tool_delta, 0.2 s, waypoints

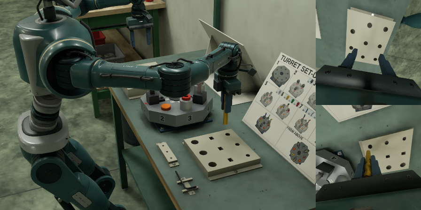R 212 665 1197, 0 100 0, 32 0 -95, 16. L -101 586 1692, 0 100 0, -95 0 -33, 61. Base. Camera 798, -2 47 88, 100 4 0

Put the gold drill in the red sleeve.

R480469458500500500492 L500500500500500500500 B500500500
